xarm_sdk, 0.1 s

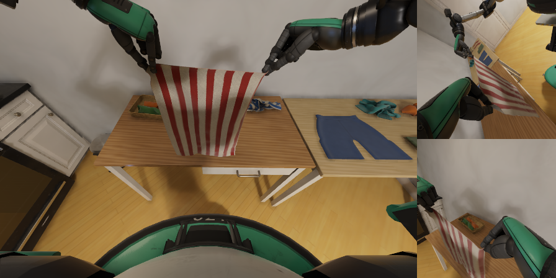R 418 -142 1345, -1 59 -81, 95 25 18, 0, tips 8 44 123, 18 45 123, 6 44 64, -10 43 57, -22 42 51. L 420 139 1345, 26 0 -97, 3 100 1, 0, tips 14 -38 126, 17 -51 125, 7 -45 63, -10 -43 56, -22 -41 51. Base. Head 0 52. Camera 75 0 1504, 62 0 -79, 0 -100 0
right.set_servo_cartesian([418.1, -142.1, 1344.8, 167.8, -34.3, 111.7])
right.set_gripper_position(0)
right.move_thumb(7.5, 44.2, 123.5)
right.move_index(18.1, 44.5, 123.4)
right.move_middle(6.3, 44.4, 63.7)
right.move_ring(-9.9, 43.1, 56.6)
right.move_little(-21.7, 41.8, 51.3)
left.set_servo_cartesian([419.8, 138.7, 1344.8, 179.6, 15.0, 178.0])
left.set_gripper_position(0)
left.move_thumb(13.9, -37.5, 125.7)
left.move_index(16.6, -50.9, 125.5)
left.move_middle(6.7, -44.7, 63.0)
left.move_ring(-10.1, -42.6, 55.9)
left.move_little(-21.8, -41.5, 51.0)
base.move(0.0, 0.0, 0.0)
head.move(-0.1, 51.9)

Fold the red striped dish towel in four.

right.set_servo_cartesian([418.5, -142.6, 1344.8, 167.8, -34.2, 111.7])
right.move_thumb(15.4, 51.1, 122.0)
right.move_index(18.9, 38.7, 121.1)
right.move_middle(6.3, 44.4, 63.8)
right.move_ring(-10.0, 43.2, 56.6)
right.move_little(-22.0, 41.7, 51.4)
left.set_servo_cartesian([420.0, 138.9, 1344.8, 179.6, 15.0, 178.0])
left.set_gripper_position(3)
left.move_thumb(16.6, -61.2, 116.8)
left.move_index(20.6, -31.5, 117.6)
left.move_middle(6.7, -44.5, 63.1)
left.move_ring(-10.3, -42.8, 55.6)
left.move_little(-21.4, -41.5, 51.0)
base.move(-0.1, 0.0, 0.0)
head.move(0.0, 51.9)
